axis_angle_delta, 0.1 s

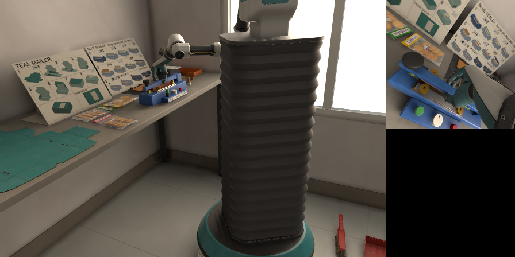R 395 -417 875, 0 0 -100, 79 -61 0, 18, tips 15 30 124, 24 63 125, 7 63 125, -10 40 65, -22 39 59. Base. Camera 397 1229 1277, -9 -92 -38, -99 12 -5

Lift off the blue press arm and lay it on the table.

position: 0.0 0.0 0.1; gripper: 0.3; thumb: 0.1 1.3 -0.3; index: -0.1 -0.7 -0.2; middle: -0.1 -0.6 -0.2; ring: 0.0 0.0 -0.3; little: 0.1 0.0 -0.3
base: 0.0 0.0 0.0
